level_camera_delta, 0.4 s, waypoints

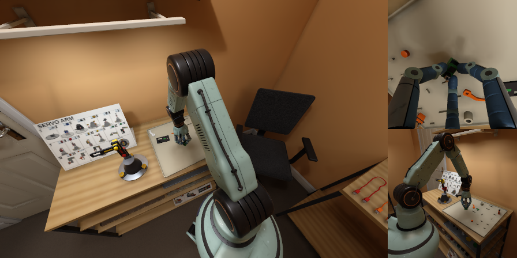R -64 681 504, 14 99 -7, -89 15 43, 18, tips 0 -18 146, 14 9 145, -13 8 146. Base. Head -48 48. Camera 1553, 0 74 67, 100 0 0

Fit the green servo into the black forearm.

R505501425485457466486t500507498i497494498m502495498
